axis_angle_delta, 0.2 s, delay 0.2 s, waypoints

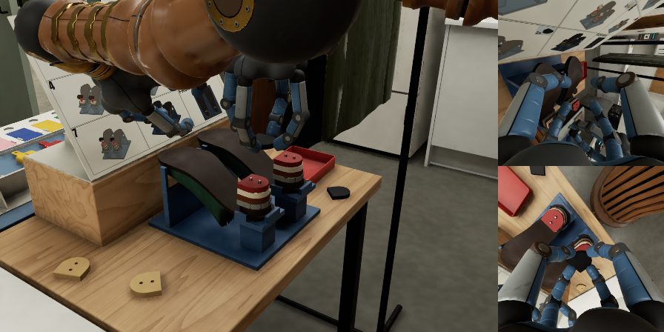R 417 -174 210, 0 0 -100, 3 100 0, 37, tips 0 -28 178, 28 0 179, 0 29 178, -29 0 178. L 586 -168 246, -6 -82 -57, 65 -47 60, 63, tips 0 38 179, 39 0 179, 0 -44 180, -39 0 179. Camera 59 504 529, 45 -78 -44, -87 -49 -1

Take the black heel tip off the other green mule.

right position: -1.4 -7.7 0.0; rotation: -0.01 -0.01 1.00 12.4; gripper: 2.3; thumb: 0.0 1.4 -0.7; index: -2.3 0.2 -1.2; middle: 0.0 -2.2 -1.1; ring: 2.4 0.1 -1.3
left position: -1.2 1.1 0.0; rotation: 0.75 -0.33 -0.57 7.4; gripper: 6.1; thumb: 0.0 0.2 0.0; index: 0.1 0.0 0.0; middle: 0.0 0.3 -0.1; ring: -0.1 0.0 0.0
